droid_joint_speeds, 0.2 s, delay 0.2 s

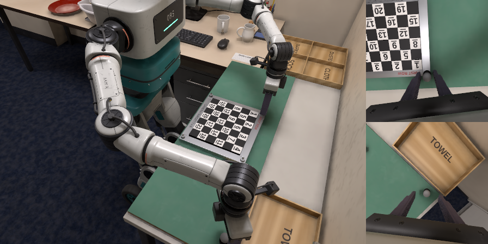R joints 77 50 -75 54 -100 89 -31, 562 -467 75, 0 0 -100, 57 -82 0, 76. L joints 83 20 -91 77 -96 84 -118, 524 88 55, 0 -1 -100, -9 100 -1, 41. Torso joints 359. Base. Camera 586 -760 788, -32 62 -72, 89 45 -1

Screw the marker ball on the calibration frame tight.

[0.00, 0.00, 0.00, 0.00, 0.00, 0.00, 0.00, 0.41, -0.02, -0.01, 0.03, 0.00, -0.04, 0.02, 1.17, 0.68, 0.000, 0.000, 0.000, 0.00]
